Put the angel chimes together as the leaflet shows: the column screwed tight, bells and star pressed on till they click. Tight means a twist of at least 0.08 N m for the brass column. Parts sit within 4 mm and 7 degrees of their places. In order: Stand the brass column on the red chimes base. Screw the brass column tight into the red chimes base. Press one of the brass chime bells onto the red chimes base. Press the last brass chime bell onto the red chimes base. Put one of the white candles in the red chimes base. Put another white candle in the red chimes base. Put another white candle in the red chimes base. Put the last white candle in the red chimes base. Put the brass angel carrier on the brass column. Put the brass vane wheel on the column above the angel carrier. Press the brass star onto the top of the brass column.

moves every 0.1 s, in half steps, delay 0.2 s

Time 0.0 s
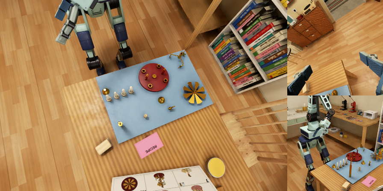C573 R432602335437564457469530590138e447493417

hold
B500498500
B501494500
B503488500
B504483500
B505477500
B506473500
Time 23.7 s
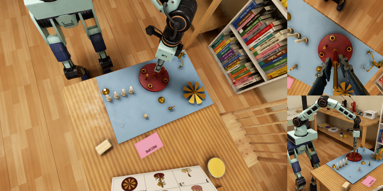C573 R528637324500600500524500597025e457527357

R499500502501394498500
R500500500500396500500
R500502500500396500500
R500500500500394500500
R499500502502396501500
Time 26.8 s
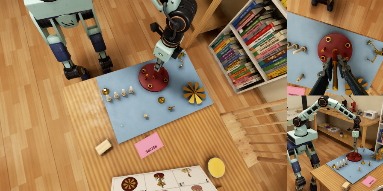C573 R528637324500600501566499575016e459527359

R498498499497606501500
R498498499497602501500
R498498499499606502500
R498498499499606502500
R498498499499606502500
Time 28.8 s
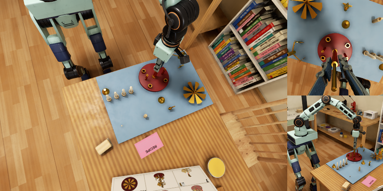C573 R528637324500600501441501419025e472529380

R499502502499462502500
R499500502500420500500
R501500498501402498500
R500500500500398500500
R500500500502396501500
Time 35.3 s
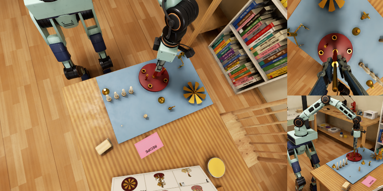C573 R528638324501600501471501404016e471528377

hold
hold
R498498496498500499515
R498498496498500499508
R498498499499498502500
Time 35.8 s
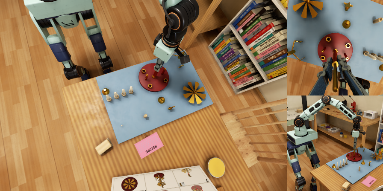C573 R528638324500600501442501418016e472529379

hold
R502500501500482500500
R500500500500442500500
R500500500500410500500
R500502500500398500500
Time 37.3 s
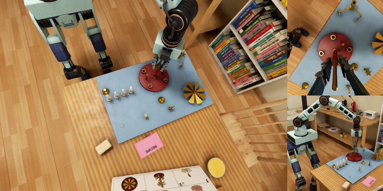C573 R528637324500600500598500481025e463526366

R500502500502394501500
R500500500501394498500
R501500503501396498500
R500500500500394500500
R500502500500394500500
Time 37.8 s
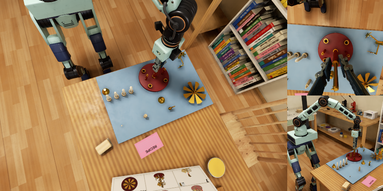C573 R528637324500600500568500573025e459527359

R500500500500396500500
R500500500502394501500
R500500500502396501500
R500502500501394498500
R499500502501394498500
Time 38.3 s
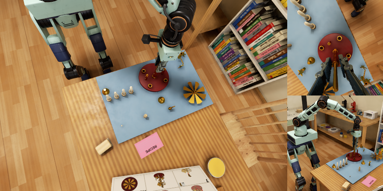C573 R528637324500600500475500597025e455529352

R499500502500396500500
R500500500500396500500
R500500500501414498500
R500500500501454498500
hold
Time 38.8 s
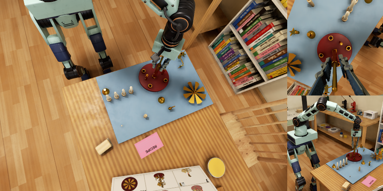C573 R528637324500600500405500530025e451532346

hold
hold
R500500500500500500475
hold
hold
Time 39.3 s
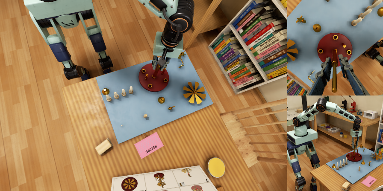C573 R528637324501600500401501510025e450532344

hold
hold
hold
R500500500499516502500
R500500500499556502500
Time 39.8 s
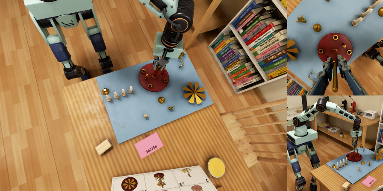C573 R528637324501600500400501510016e450532344

R498500499499590502500
R498500499499600502500
R498500499499600502500
R498500499499600502500e510494518
R498500499500602500500
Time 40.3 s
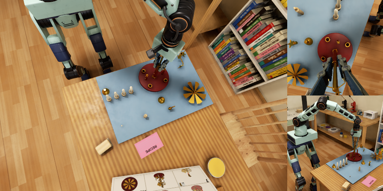C573 R528637324501600500428501569016e453530348

R498500499502604501500
R498500499501604503500
R498500499499602502500
R498500499499602502500
R498500499499600502500
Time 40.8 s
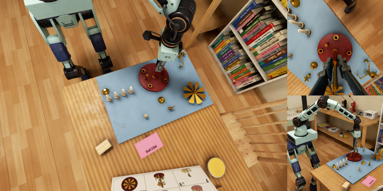C573 R528638324500600500517500598016e456528354

R498500499499600502500
R498500499499600502500
R498500499499602502500
R498500499499600502500
R498500499499600502500
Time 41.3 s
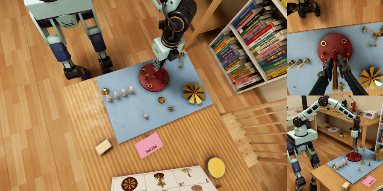C573 R528638324501600501591499541016e460527361

R499500497499600502500
R499498497498600503500
R498498499498604503500
R499498497499602502500
R499498497497602501500
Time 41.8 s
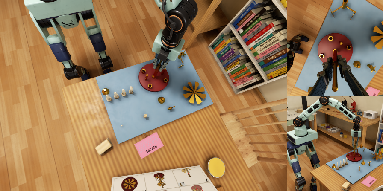C573 R528638324500600501586500449016e464527368

R499498497497592501500
R499498497497572501500
R499498497498556499500
R499498497498550499500
R499498497499544502500
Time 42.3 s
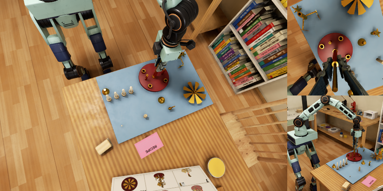C573 R528638324500600500520500402016e468528374

R499498497499534502500
R499498497498522499500
R499498497498516499500
R500500500500494500500
hold
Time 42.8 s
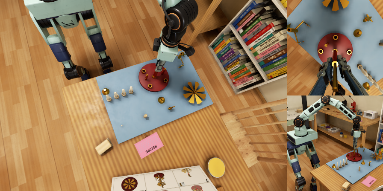C573 R528638324501600500488500401016e470528376

hold
hold
hold
R500500500500500500523
hold
R500500500
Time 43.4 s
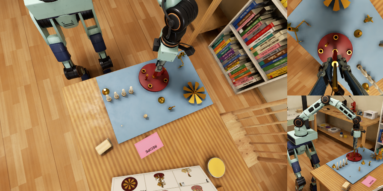C573 R528638324500600500491500400017e470528376

hold
hold
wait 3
R500486500
R503474499
R515476498496504491500
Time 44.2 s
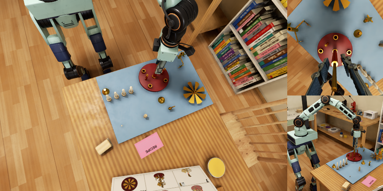C573 R528638324500600500491500400040e470528376

R529488494494510480500
R543490487491514473500
R551488477490518470490
R549488466489518468500
R540490454489516468500
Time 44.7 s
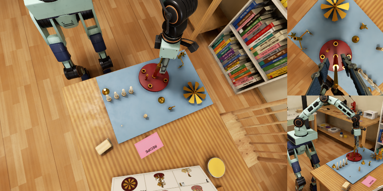C573 R533633322513599495485497401040e467524378

R522492445489516468500
R505500438489518468500
R487510436491518469500
R476522439490516470500
R472530453491514473500
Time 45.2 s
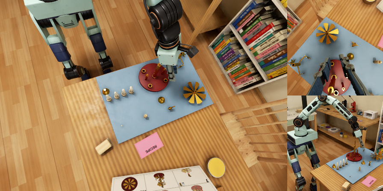C573 R542631310539590482467495406030e462521374

R474536470492512479500
R475538476494510482500
R477546479495510481500
R480554483493512477500e406582366
R487546487493512477500e424588393
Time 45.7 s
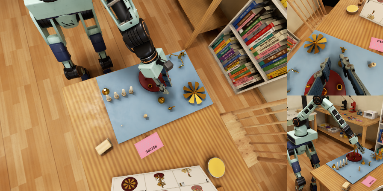C573 R536639298555577468454496411030e445522350

R495536497495508481500e450576428
R497524501498504487500e474548461
R499512502499500495500
hold
R500502500500500500500
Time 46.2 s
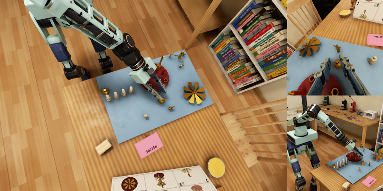C573 R532650295564565459446500416030e429541327

hold
R503508499
R507518497
R511530493
R514538492
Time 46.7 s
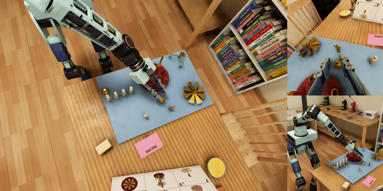C573 R532651295564565459446500416030e429542326

R513536494
R510526495
R505516496
R504510498
R503506499
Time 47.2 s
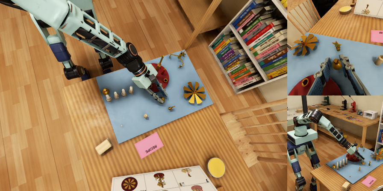C573 R536660293564565459446500416030e432551323

R500502500
hold
R500500500500500500470
hold
R500500500
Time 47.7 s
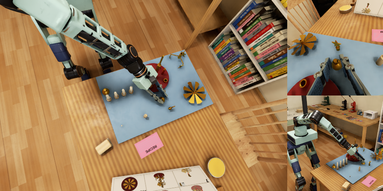C573 R536661293564565459446500416030e432552323

hold
hold
hold
hold
hold
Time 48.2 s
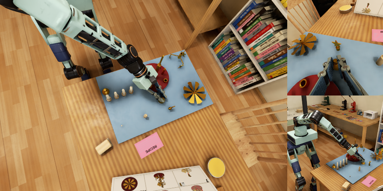C573 R536661293564565459446500416014e433552323

R500488500
R500472500
R498446499500504500500
R499420497500508500500
R497404498500512500500
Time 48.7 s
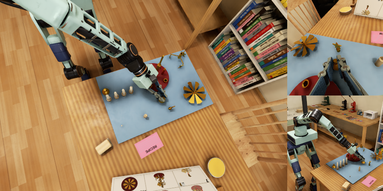C573 R536657293564565458445500416014e432550323

R496400502500514500500
R500402512499514502500e518408579
R506404520499516502500
R518420536500518500500
R528436550500520500500
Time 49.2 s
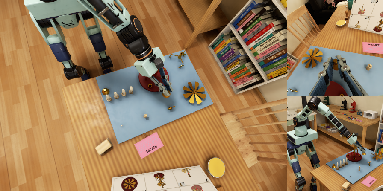C573 R535631294559564451436500423014e433527338

R538456565499522502500
R541476574499522502500
R535500577499522502500
R523520577499522502500
R506542571499524502500
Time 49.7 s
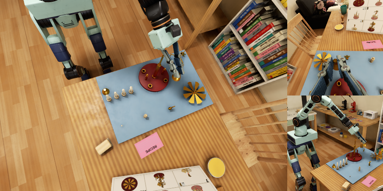C573 R544618311548565441423500437014e443516357

R489558564500524500500
R475566553500522500500
R467566539500522500500
R468554525500518500500
R477538514499512502500
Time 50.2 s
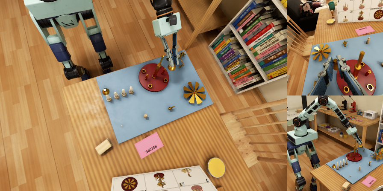C573 R543632328534565432411500455014e458523363

R487520506
R496508502500502500500
R499500502
hold
hold
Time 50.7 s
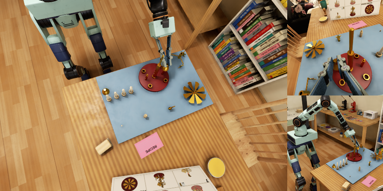C573 R539639331529564429407500462014e464528364

hold
R503502499
R504504500
R504508500
R503510499
R500510500
R500510500
